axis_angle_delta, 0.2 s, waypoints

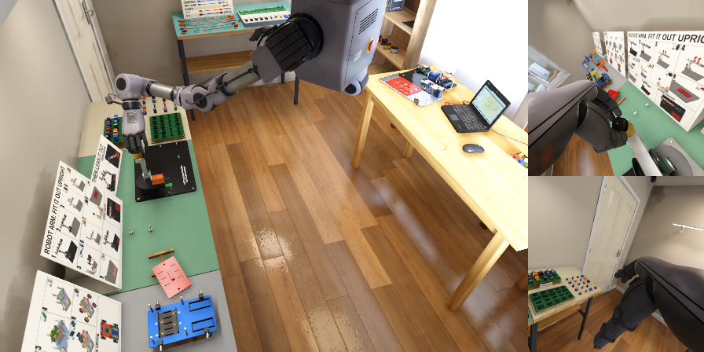R 473 -277 1247, 43 27 -86, 90 -22 38, 96, tips 15 -12 123, 26 105 124, 5 106 125, -16 106 122, -40 102 103. L 551 426 1107, -1 0 -100, 67 -74 -1, 27, tips 15 -25 124, 22 -68 125, 5 -67 125, -13 -67 122, -32 -67 110. Base. Camera -427 1020 1947, 41 -60 -69, -83 -56 0

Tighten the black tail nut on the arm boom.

right position: 0.0 0.0 0.0; rotation: -0.99 -0.14 0.03 0.4
left position: 0.0 0.0 0.0; rotation: 0.86 0.51 -0.09 0.5; gripper: 2.2; thumb: 0.0 -0.4 0.1; index: 0.0 0.5 0.1; middle: 0.0 0.1 -0.1; ring: 0.0 0.8 0.0; little: 0.2 0.9 0.0
base: 0.0 0.0 0.0
